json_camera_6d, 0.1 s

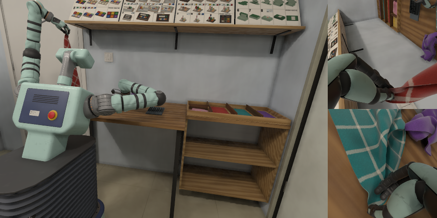R -292 2 1206, -6 100 7, 1 -6 100, 18, tips 12 24 104, 18 54 106, 4 55 106. L -683 -533 1137, 3 39 92, -100 -7 7, 0, tips 12 -33 105, 17 -39 104, 4 -39 106. Base. Camera 1158, 6 -96 -27
{"right": {"position": [-0.292, 0.002, 1.206], "rotation": [-0.998, -0.065, 0.006, 0.010, -0.065, 0.998], "gripper": 0.018, "thumb": [0.012, 0.024, 0.104], "index": [0.018, 0.054, 0.106], "middle": [0.004, 0.055, 0.106]}, "left": {"position": [-0.683, -0.533, 1.137], "rotation": [-0.094, 0.920, -0.381, -0.995, -0.074, 0.066], "gripper": 0.000, "thumb": [0.012, -0.033, 0.105], "index": [0.017, -0.039, 0.104], "middle": [0.004, -0.039, 0.106]}, "base": [0.000, 0.000, 0.000]}

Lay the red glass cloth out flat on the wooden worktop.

{"right": {"position": [-0.271, 0.006, 1.205], "rotation": [-0.998, -0.062, 0.011, 0.015, -0.059, 0.998], "gripper": 0.019, "thumb": [0.012, 0.024, 0.105], "index": [0.018, 0.056, 0.105], "middle": [0.003, 0.055, 0.106]}, "left": {"position": [-0.683, -0.533, 1.138], "rotation": [-0.094, 0.920, -0.381, -0.995, -0.075, 0.066], "gripper": 0.000, "thumb": [0.015, -0.058, 0.095], "index": [0.016, -0.026, 0.098], "middle": [0.004, -0.031, 0.101]}, "base": [0.000, 0.000, 0.000]}
